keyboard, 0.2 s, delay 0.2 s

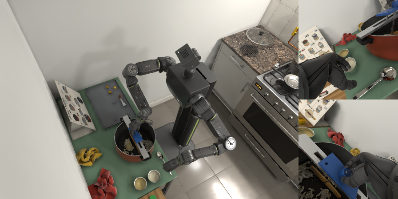R -14 1426 740, 1 100 -1, -82 1 -57, 17, tips 12 24 104, 20 54 105, 5 53 105, -9 36 47, -18 35 43. L 221 1497 535, -11 97 21, 88 0 48, 35, tips 13 -15 105, 18 -63 105, 3 -63 105, -10 -64 102, -24 -66 92. Base. Camera 1620, 5 81 59, 100 -6 0

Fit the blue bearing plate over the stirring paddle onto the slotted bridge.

R> a1 f1 x15
